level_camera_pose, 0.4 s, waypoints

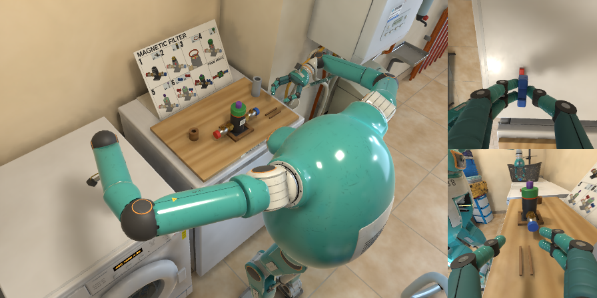R 280 998 1179, -71 34 -61, -65 0 76, 54, tips 0 -36 146, 12 35 147, -12 35 147. L -293 1000 677, 0 100 0, -65 0 76, 8, tips 0 13 145, 12 -12 147, -12 -12 147. Base. Camera 1116, 3 75 66, 100 -4 0
R570749545429534439435500576054t500500500i500500500m500500500 L427750419500600500435500576008t500500500i500500500m500500500 B500500500

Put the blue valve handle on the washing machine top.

R570749545429534439435500576055m500501500 L415760408500600500435500576000t500483492i500514494m500513495
